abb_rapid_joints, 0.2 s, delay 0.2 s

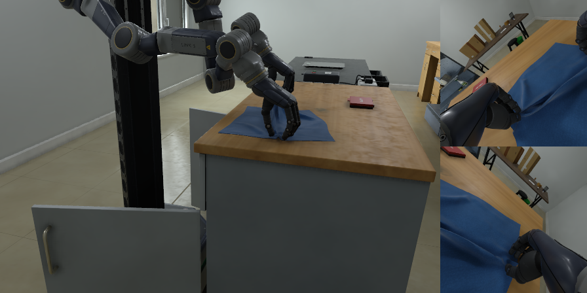R joints -23 66 -26 24 35 -52 -19, 645 154 865, 1 1 -100, 66 75 1, 19, tips 15 30 124, 21 64 125, 4 64 125, -13 64 122, -28 67 109. L joints 27 16 -29 113 -21 -102 42, 450 294 896, 0 1 -100, -66 -75 -1, 0, tips 15 -39 126, 22 -52 126, 4 -51 125, -13 -47 122, -27 -49 109. Torso joints 580. Camera 1360 -384 1151, -83 43 -35, 46 89 1
T_ROB_R: MoveAbsJ [-22.8,66.3,-26.0,24.2,35.2,-52.2,-19.3], vmax, fine, tool0;
T_ROB_R: g_MoveTo 19.4;
T_ROB_R: Set_thumb [15.2,29.6,124.4];
T_ROB_R: Set_index [20.8,64.1,125.3];
T_ROB_R: Set_middle [4.0,63.9,125.2];
T_ROB_R: Set_ring [-12.7,63.7,121.9];
T_ROB_R: Set_little [-28.0,66.7,109.1];
T_ROB_L: MoveAbsJ [27.1,16.1,-29.5,113.2,-21.3,-101.7,42.3], vmax, fine, tool0;
T_ROB_L: g_MoveTo 0.0;
T_ROB_L: Set_thumb [15.1,-38.8,125.5];
T_ROB_L: Set_index [22.1,-52.0,126.0];
T_ROB_L: Set_middle [3.9,-50.5,125.3];
T_ROB_L: Set_ring [-12.7,-46.7,121.9];
T_ROB_L: Set_little [-27.1,-48.5,109.3];
Set_torso [579.9];

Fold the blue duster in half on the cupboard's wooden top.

T_ROB_R: MoveAbsJ [-22.9,66.2,-26.0,24.0,35.2,-52.0,-19.4], vmax, fine, tool0;
T_ROB_R: g_MoveTo 6.8;
T_ROB_R: Set_thumb [15.2,35.5,124.4];
T_ROB_R: Set_index [20.8,56.0,125.4];
T_ROB_R: Set_middle [4.0,55.9,125.3];
T_ROB_R: Set_ring [-12.7,54.2,122.0];
T_ROB_R: Set_little [-27.1,58.5,109.1];
T_ROB_L: Set_thumb [15.9,-50.7,121.9];
T_ROB_L: Set_index [20.8,-43.9,122.9];
T_ROB_L: Set_middle [4.1,-48.8,125.0];
T_ROB_L: Set_ring [-12.7,-46.6,121.9];
T_ROB_L: Set_little [-27.0,-48.5,109.3];
